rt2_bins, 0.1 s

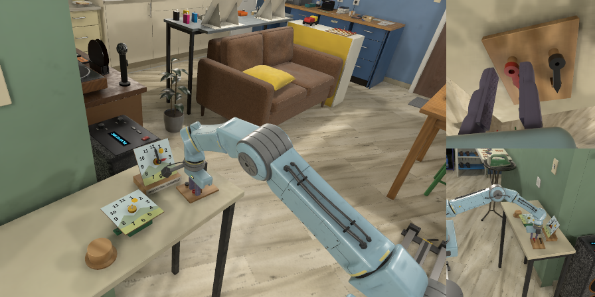R 726 -84 36, 0 0 -100, 99 -16 0, 25. Base. Camera 156 480 729, 53 -65 -55, -73 -68 10

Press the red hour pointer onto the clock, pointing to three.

0 127 128 128 128 128 128 168 128 128 128
